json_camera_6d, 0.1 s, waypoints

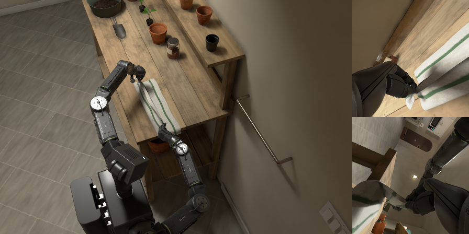R -64 58 1886, -4 -62 78, -97 -16 -18, 0, tips 12 40 103, 19 44 106, 2 39 106, -11 38 102, -24 40 92. L -216 -232 2115, -13 44 89, -83 44 -34, 0, tips 11 -34 105, 18 -42 105, 3 -39 106, -11 -39 103, -24 -40 92. Camera 1623, 0 -60 -80
{"right": {"position": [-0.064, 0.058, 1.886], "rotation": [-0.235, 0.766, 0.598, -0.971, -0.159, -0.178], "gripper": 0.000, "thumb": [0.012, 0.040, 0.103], "index": [0.019, 0.044, 0.106], "middle": [0.002, 0.039, 0.106], "ring": [-0.011, 0.038, 0.102], "little": [-0.024, 0.040, 0.092]}, "left": {"position": [-0.216, -0.232, 2.115], "rotation": [0.542, 0.781, -0.312, -0.831, 0.442, -0.338], "gripper": 0.000, "thumb": [0.011, -0.034, 0.105], "index": [0.018, -0.042, 0.105], "middle": [0.003, -0.039, 0.106], "ring": [-0.011, -0.039, 0.103], "little": [-0.024, -0.040, 0.092]}}

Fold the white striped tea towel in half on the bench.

{"right": {"position": [-0.048, 0.057, 1.895], "rotation": [-0.436, 0.740, 0.512, -0.899, -0.331, -0.286], "gripper": 0.000, "thumb": [0.019, 0.075, 0.078], "index": [0.015, 0.017, 0.091], "middle": [0.005, 0.027, 0.098], "ring": [-0.011, 0.039, 0.102], "little": [-0.023, 0.040, 0.092]}, "left": {"position": [-0.202, -0.233, 2.123], "rotation": [0.548, 0.772, -0.323, -0.828, 0.448, -0.337], "gripper": 0.001, "thumb": [0.020, -0.075, 0.078], "index": [0.016, -0.021, 0.093], "middle": [0.005, -0.028, 0.099], "ring": [-0.011, -0.039, 0.103], "little": [-0.023, -0.040, 0.092]}}
